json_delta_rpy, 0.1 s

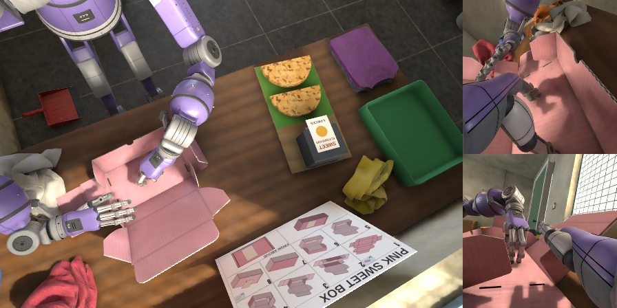R 575 -173 28, -15 71 -69, 46 67 59, 28, tips 55 104 74, 26 141 100, 4 154 102, -17 145 97. L 539 -20 14, 1 -1 -100, -19 98 -2, 96, tips 17 9 123, 24 -103 125, 5 -104 123, -10 -40 67. Base. Camera 776 39 843, -20 20 -96, 49 87 8

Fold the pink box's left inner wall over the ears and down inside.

{"right": {"position": {"x": -6.3, "y": -0.5, "z": 0.2}}, "left": {"grip": 0.86, "middle": {"middle_x": 0.6, "middle_y": 1.1, "middle_z": 1.6}}}
